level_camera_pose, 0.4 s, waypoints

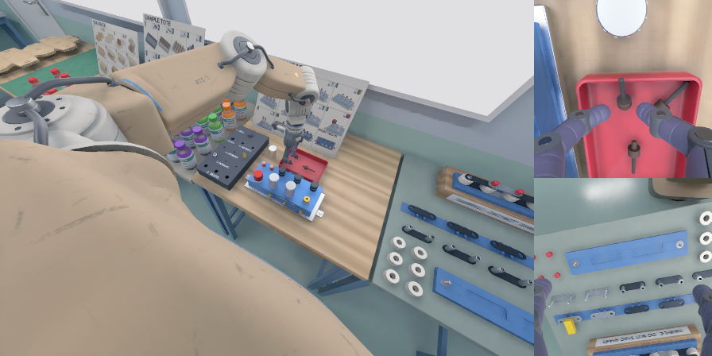R 612 304 -61, 0 100 0, -72 0 70, 126, tips 0 -74 146, 0 74 147. L 90 573 498, 0 100 0, 52 0 86, 23, tips 0 20 146, 0 -19 147. Base. Head 44 55. Camera 579, 0 82 57, 100 0 0
R653576235500600500428500570126t500500500i500500500 L523643375500600500552500586023t500500500i500500500 B500500500 E500500

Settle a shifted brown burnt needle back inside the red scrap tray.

L524649375500600500552500586023t500501500i500499500
